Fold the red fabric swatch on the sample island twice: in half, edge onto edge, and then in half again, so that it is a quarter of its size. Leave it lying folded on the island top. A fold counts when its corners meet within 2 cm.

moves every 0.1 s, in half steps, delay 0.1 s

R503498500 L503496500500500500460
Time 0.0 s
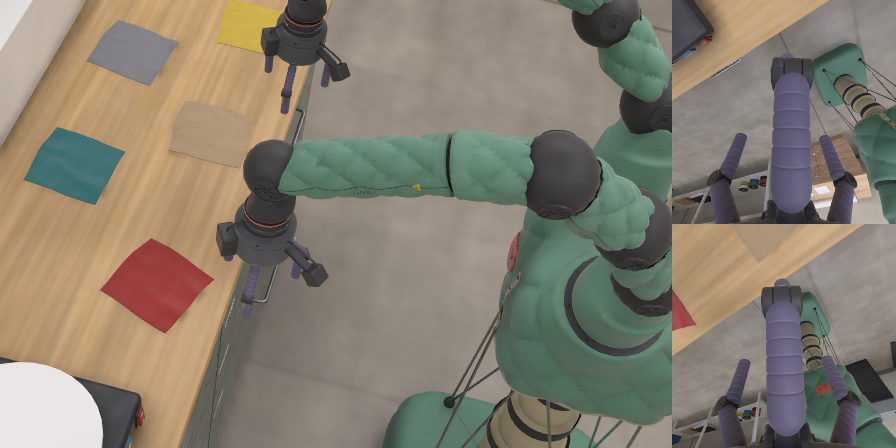C550 R529820583500600500520500598102e611729591 L518811473500600500520500598102e600721457

L496504507501498501460
L488514519502496504460
L478526531503494505500
R503496503 L473534540505494507500
L467540543506494508500
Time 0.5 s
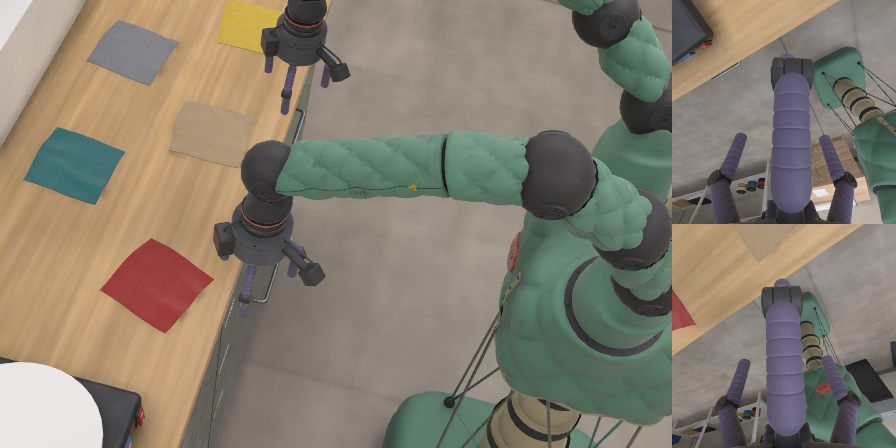C550 R529820582500600500520500598102e611729591 L516814476498600501518499598102e597724458

L464548546508494509500
L462552549506492511460
L461560553506492511460
L458568556506492511461
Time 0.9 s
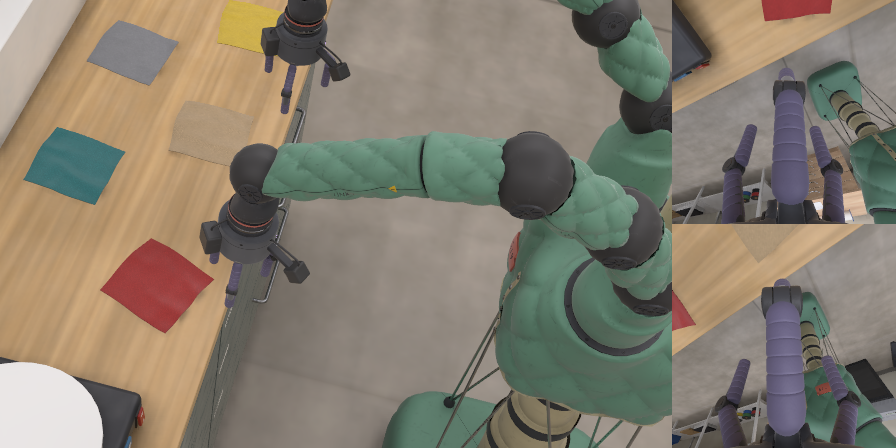C550 R529820583500600500520500598102e611729591 L510822483494600505515496599055e592729462

L453576559506492511500
L451586561508490509500
L450594562508490509500
L454596561508492509500
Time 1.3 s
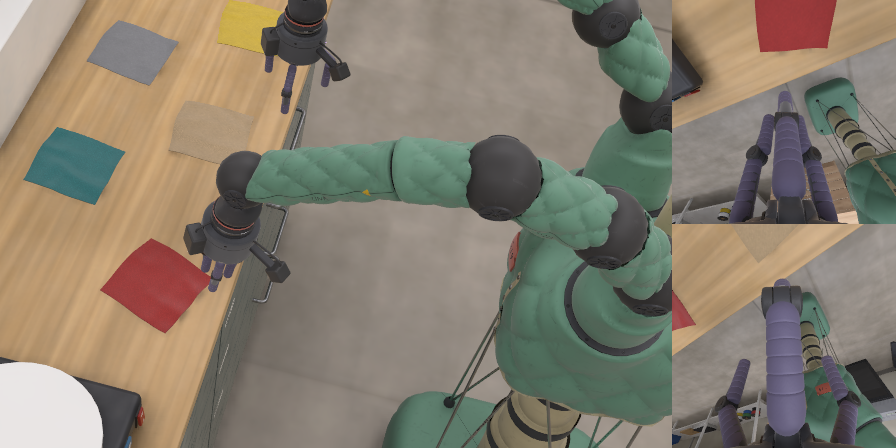C550 R529820583500600500520500598102e611729591 L502836493489599508510493599027e584738467

L459594555505494510500
L464584546505494510500
L471576539
L479554527503496505500
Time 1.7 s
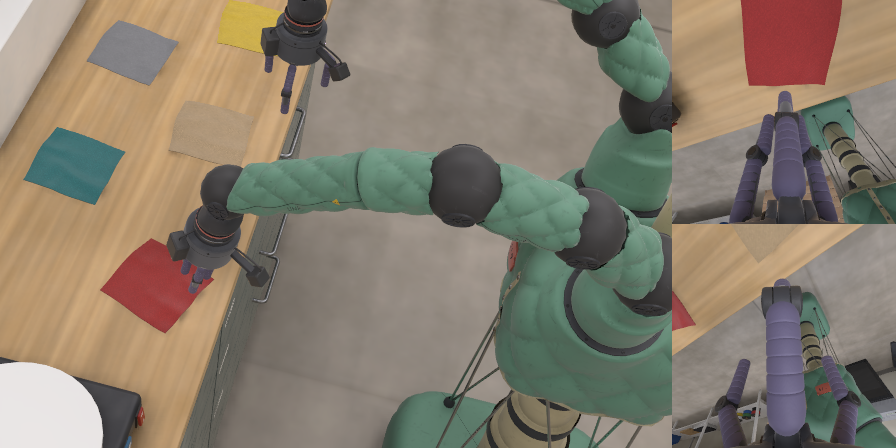C550 R529820583500600500520500598102e611728591 L495851502484598510506491599027e577749472

L490532515
hold
hold
hold
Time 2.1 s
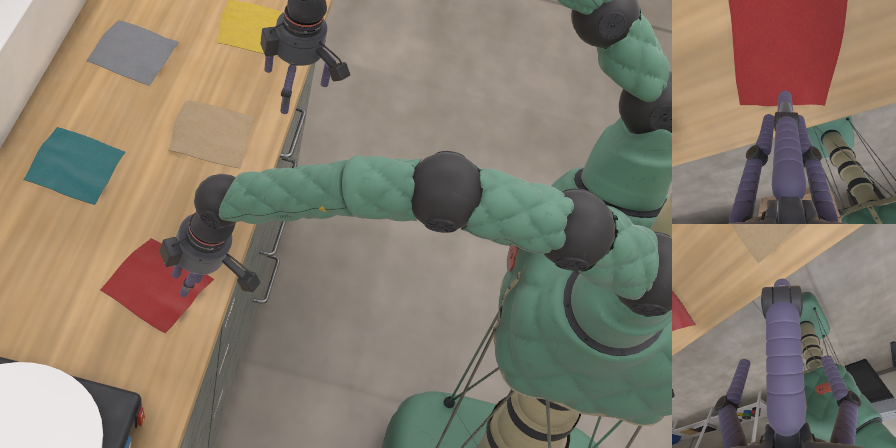C550 R529820583500600500520500598102e611728591 L492857504482598511505490599027e575752473

hold
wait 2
L504494501
L506492500
hold
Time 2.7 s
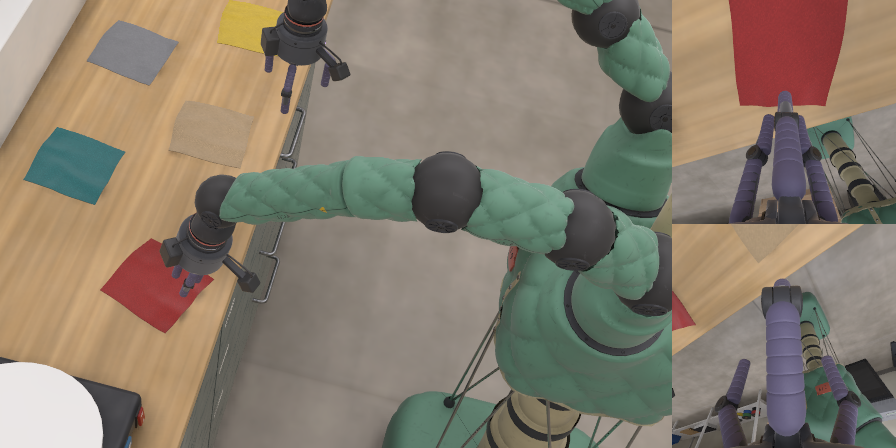C550 R529820583500600500520500598102e611728591 L492857504482598511505490599027e575752473

hold
hold
hold
L497512503
L490528505500498500500
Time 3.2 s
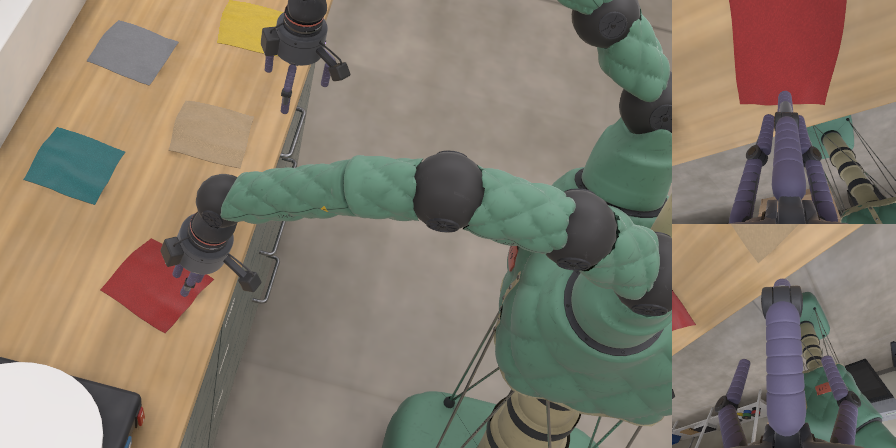C550 R529820583500600500520500598102e611728591 L493856504482598511505490599027e575752473

L488544508
L486550506
L492548506
L495542503
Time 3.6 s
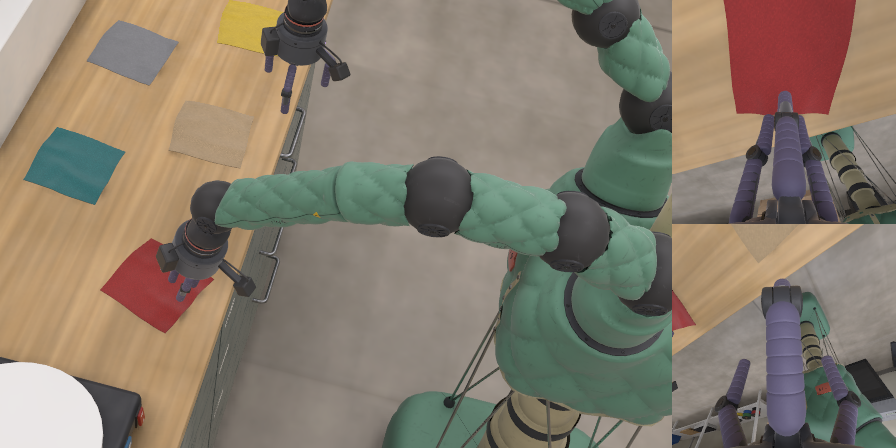C550 R529820583500600500520500598102e611728591 L490864505483598511504490599027e573759475

L499534501
L501526501
L501516501
hold
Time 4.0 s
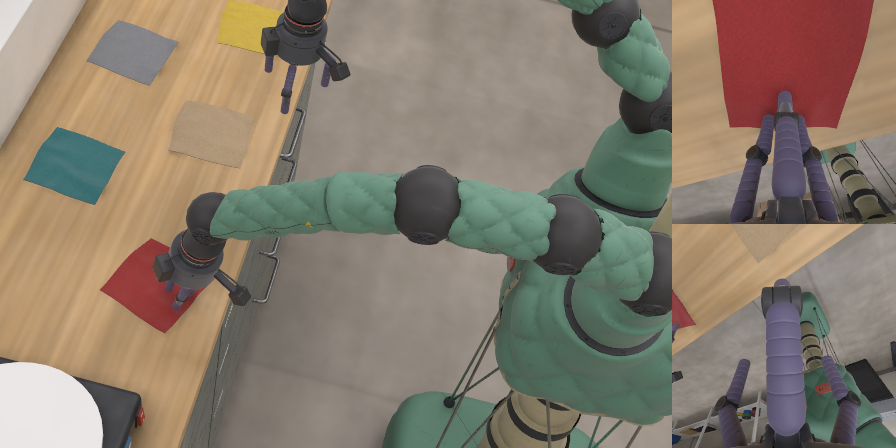C550 R529820583500600500520500598102e611728591 L489869505482598511504490599027e571762475

L504508501
hold
hold
hold
L504508501500500500490
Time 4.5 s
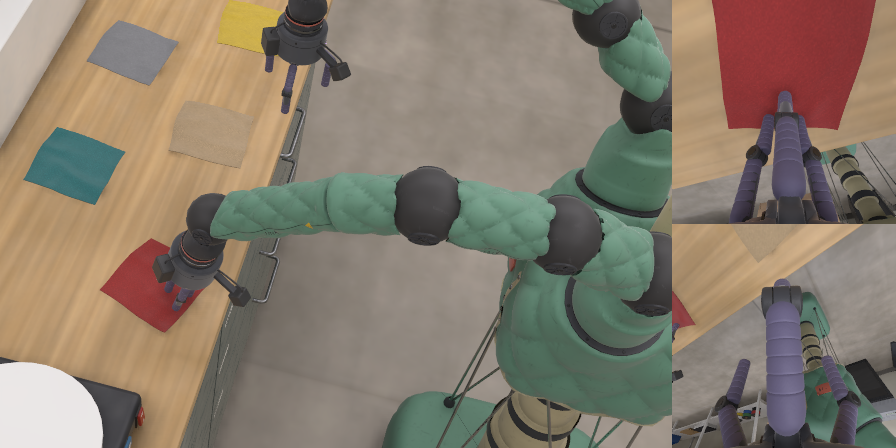C550 R529820583500600500520500598102e611729591 L489869505482598511504490599027e571763475

L504508501500500500490
L504508501500500500490
hold
L504506501500500500491
L504506501500500500492
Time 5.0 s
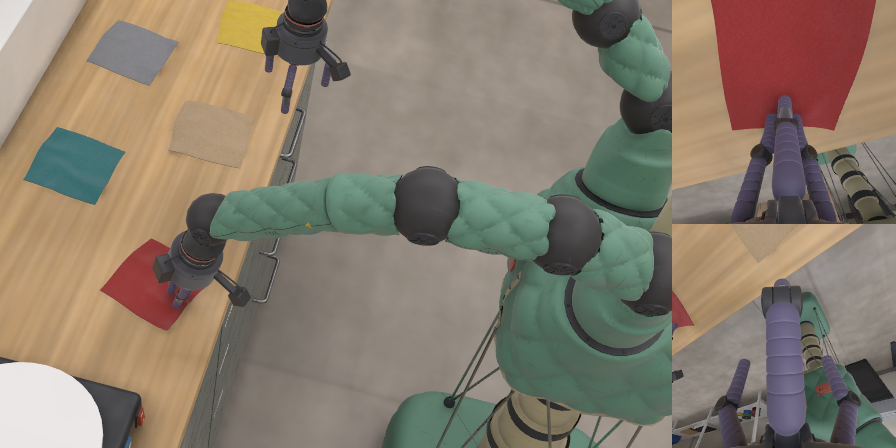C550 R529820583500600500520500598102e611729591 L489869506482598511504490599017e571763476

L504506501500500500493
hold
L504502501500500500495
hold
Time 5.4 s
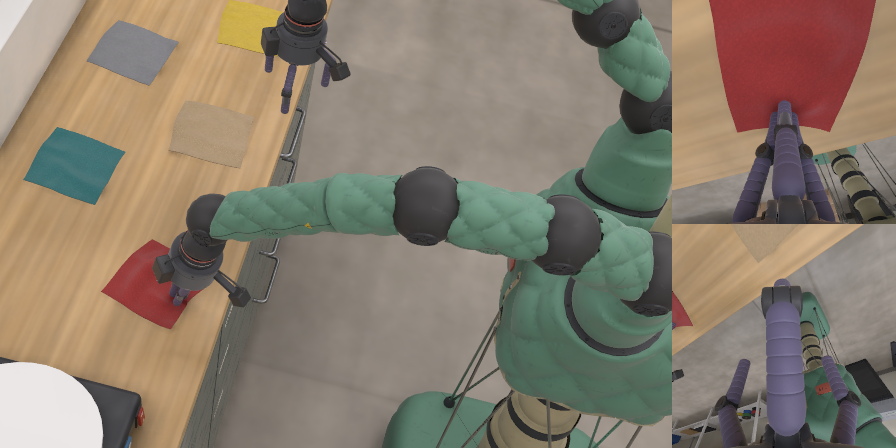C550 R529820583500600500520500598102e611729591 L490870506482598511504490599004e571763476

L503502500
hold
L500492503
L496474504
L492452506501500501500
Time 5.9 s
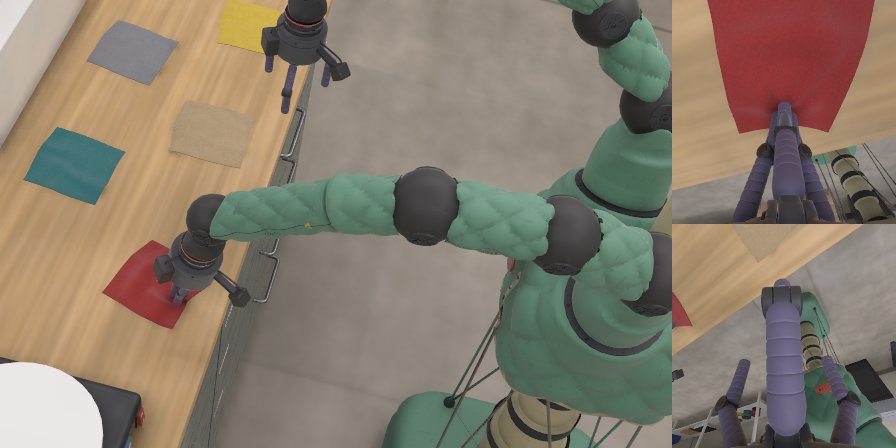C550 R529820583500600500520500598102e611729591 L489870506482598511504490599003e571763476

L492432506502500504500
L496418504
L504410501502500504500
L512404495500500500500
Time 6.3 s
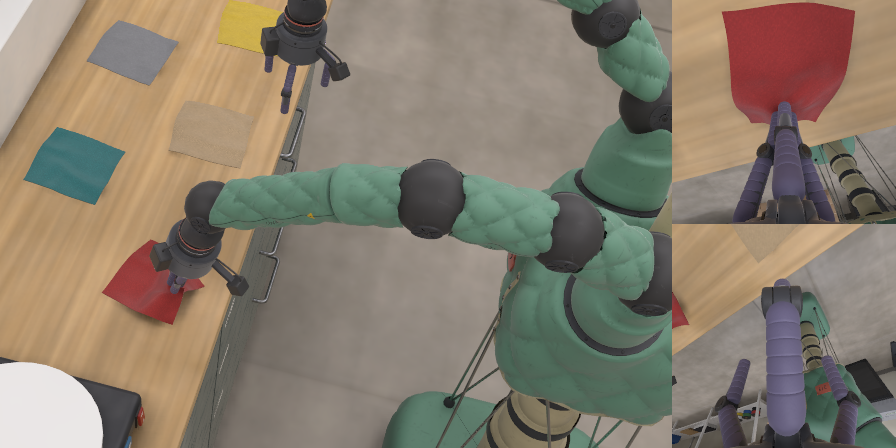C550 R529820583500600500520500598102e611728591 L488860507481597511504489599003e574756475

L527406484497500495500
L538414478495500488500
L544424475492500485500
L543436476492500485500
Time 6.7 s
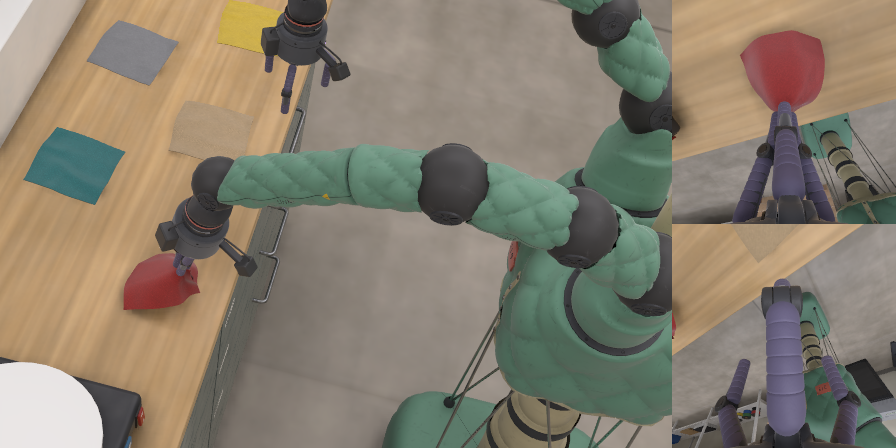C550 R529820583500600500520500598102e611728591 L492845504483598510504491599003e578746473

L537448479492500488500
L530462484494500489500
hold
hold
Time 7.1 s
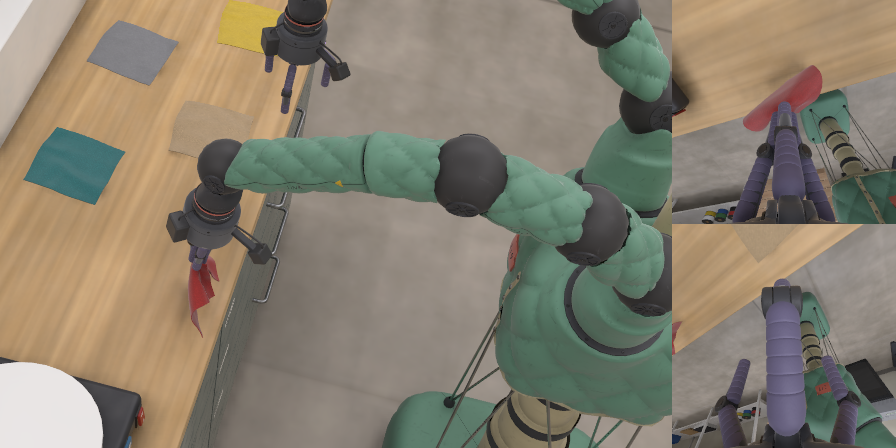C550 R529820583500600500520500598102e611729591 L497838501490599506503494600003e581742472

hold
hold
hold
L503496500
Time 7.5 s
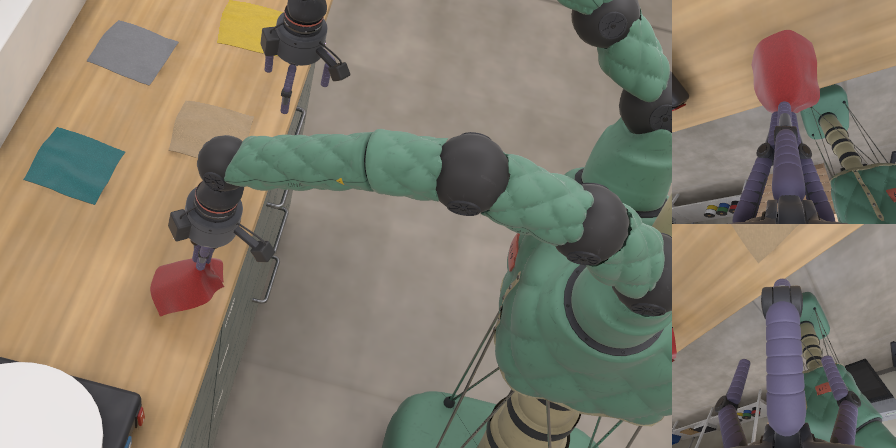C550 R529820583500600500520500598102e611729591 L498837501491599506504495600003e581742472

hold
hold
hold
L495504506
